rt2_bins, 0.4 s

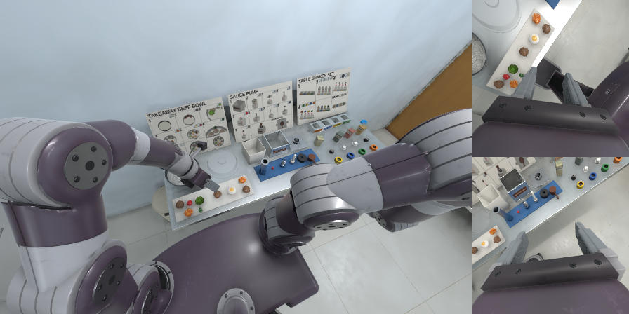R 102 -492 301, 58 -32 -75, -48 -88 1, 94. L 302 -48 299, -9 -39 -92, -89 -39 25, 53. Base. Camera 6 -29 884, 52 -21 -83, -38 -92 0

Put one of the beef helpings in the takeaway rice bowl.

0 128 128 128 128 128 128 0 139 78 72 118 106 97 112 128 128 128
